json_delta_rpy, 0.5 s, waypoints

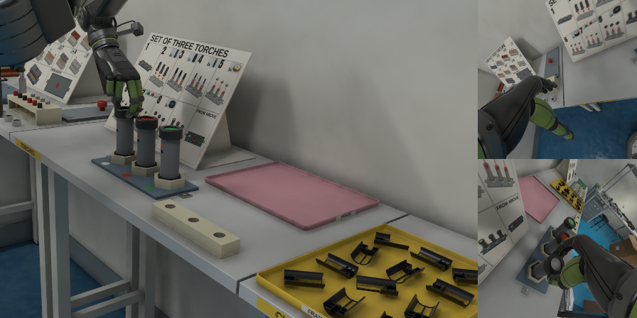R 448 -108 128, 0 0 -100, -34 -94 0, 40, tips 15 18 125, 24 74 125, 6 73 125, -10 43 56, -22 42 51. L 390 217 181, 0 -1 -100, -100 0 0, 96, tips 15 12 123, 21 -106 124, 4 -106 125, -13 -107 122, -28 -104 102. Base. Camera -524 -881 422, 85 42 -31, 46 -88 7

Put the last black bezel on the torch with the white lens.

{"right": {"position": {"x": 0.9, "y": -0.4, "z": 0.9}, "rotation": {"roll": 0.1, "pitch": 0.1, "yaw": -2.6}, "grip": 0.57, "thumb": {"thumb_x": 0.4, "thumb_y": -8.3, "thumb_z": 0.2}, "index": {"index_x": 0.2, "index_y": 8.6, "index_z": 0.2}, "middle": {"middle_x": 0.0, "middle_y": 8.7, "middle_z": 0.3}, "ring": {"ring_x": 0.0, "ring_y": -2.0, "ring_z": 4.0}, "little": {"little_x": 1.0, "little_y": -2.0, "little_z": 2.0}}, "left": {"position": {"x": 0.2, "y": -0.2, "z": 0.1}, "rotation": {"roll": 0.1, "pitch": 0.0, "yaw": 0.0}}, "base": {"forward": -0.1, "left": 0.0, "turn_left": 0.0}}
